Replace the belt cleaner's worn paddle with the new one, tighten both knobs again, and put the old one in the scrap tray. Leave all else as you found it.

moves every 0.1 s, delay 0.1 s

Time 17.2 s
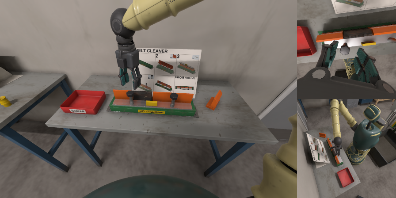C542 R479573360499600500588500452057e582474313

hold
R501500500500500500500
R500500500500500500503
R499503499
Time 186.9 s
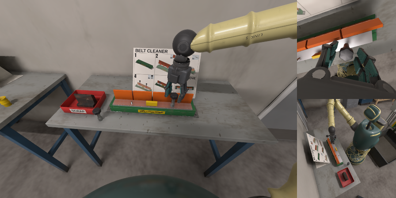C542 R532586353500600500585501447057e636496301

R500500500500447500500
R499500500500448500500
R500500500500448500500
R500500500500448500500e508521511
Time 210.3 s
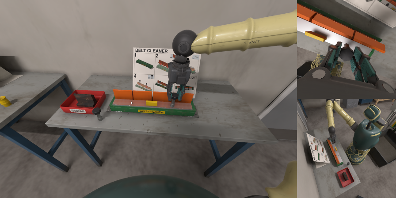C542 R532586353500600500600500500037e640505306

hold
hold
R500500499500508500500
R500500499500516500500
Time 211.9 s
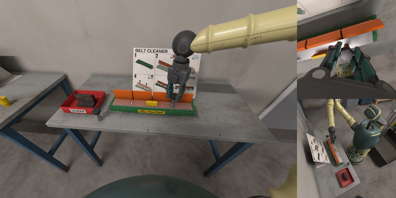C542 R532586353500600500580500440037e637498303

hold
R500499499500508500500
R500499499500516500500
R500499499500519500500
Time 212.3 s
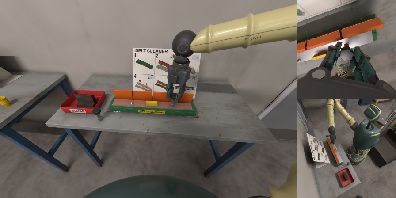C542 R532586353500600500577500436037e636498302

R501499499500518500500
R501499499500512500500
hold
hold
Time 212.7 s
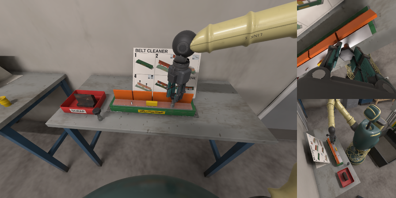C542 R532586353500600500560500420037e635494300

R501499499500508500500
R501499499500516500500
R500499499500519500500
R500499499500518500500
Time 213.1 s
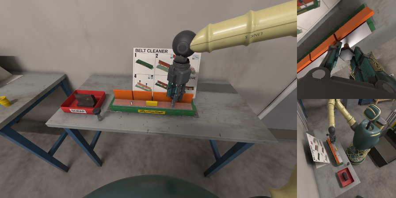C542 R532586353500600500547500412037e633492299

R500499499500512500500e498497497
hold
hold
hold
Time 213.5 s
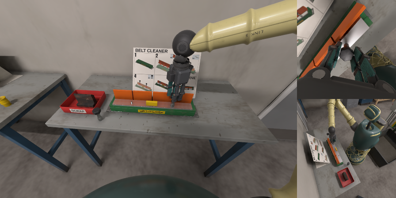C542 R532586353500600500535500406037e632491298

R500499499500508500500
R500499499500516500500
R500499499500520500500
R500499500500519500500
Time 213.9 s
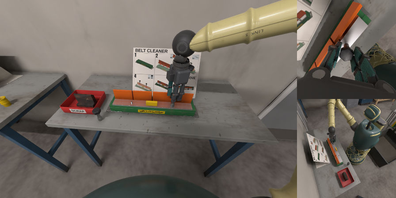C542 R532586353500600500521500402037e630488297

R500499500500512500500
hold
hold
R500499500500509500500
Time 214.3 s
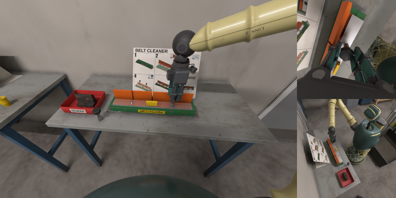C542 R532586353500600500508500400037e629486296

R500499500500515500500
R500499500500511500500
R500499500500505500500
hold
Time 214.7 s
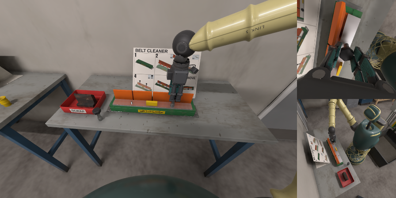C542 R532586353500600500495500400037e627484294

hold
R499499500500509500500
R499499499500515500500
R499499499500511500500e497496498
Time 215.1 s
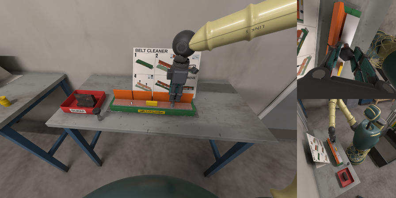C542 R532586352500600500489500401037e626483294

hold
hold
hold
R500499500500509500500
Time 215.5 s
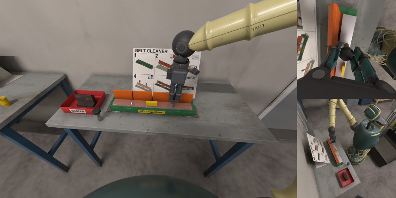C542 R532586352500600501481500402037e625483294

R500499500500515500500
R500499500500512500500
hold
hold
